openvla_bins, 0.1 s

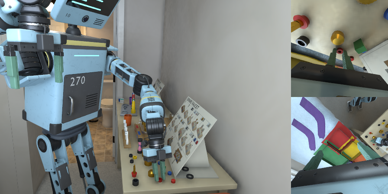R -272 -42 515, -4 97 22, 45 -18 87, 110. L 59 328 824, 10 99 -9, 91 -5 41, 20. Base. Camera 1317, 4 -97 -22

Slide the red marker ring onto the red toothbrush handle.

128 128 128 128 128 128 255 128 118 129 128 126 128 3 128 128 128
